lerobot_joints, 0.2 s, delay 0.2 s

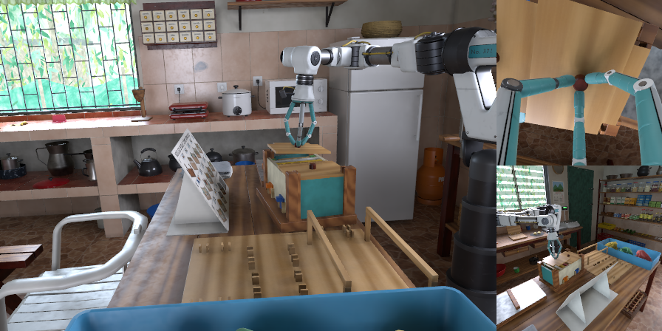R joints 79 96 -77 116 -93 87 -41, 367 -457 224, 9 -5 -99, -48 -88 0, 16, tips 0 -13 198, 14 8 199, -12 7 198. Torso joints 419. Base. Camera 1018 672 496, -36 -90 -26, -92 38 -4
{"j1.pos": 79.0, "j2.pos": 95.9, "j3.pos": -77.1, "j4.pos": 115.7, "j5.pos": -93.2, "j6.pos": 86.7, "j7.pos": -41.5, "grip.pos": 9, "thumb_x.pos": 0.0, "thumb_y.pos": -13.1, "thumb_z.pos": 198.2, "index_x.pos": 14.4, "index_y.pos": 7.8, "index_z.pos": 198.9, "middle_x.pos": -12.0, "middle_y.pos": 7.0, "middle_z.pos": 198.4, "t1.pos": 419.3, "forward.pos": 0.0, "left.pos": 0.0, "turn_left.pos": 0.0}

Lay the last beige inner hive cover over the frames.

{"j1.pos": 78.8, "j2.pos": 96.1, "j3.pos": -77.1, "j4.pos": 115.7, "j5.pos": -93.9, "j6.pos": 86.1, "j7.pos": -41.3, "grip.pos": 1, "thumb_x.pos": 0.0, "thumb_y.pos": -3.0, "thumb_z.pos": 195.0, "index_x.pos": -2.2, "index_y.pos": -1.6, "index_z.pos": 191.9, "middle_x.pos": 2.4, "middle_y.pos": -0.5, "middle_z.pos": 192.5, "t1.pos": 419.3, "forward.pos": 0.0, "left.pos": 0.2, "turn_left.pos": 0.0}
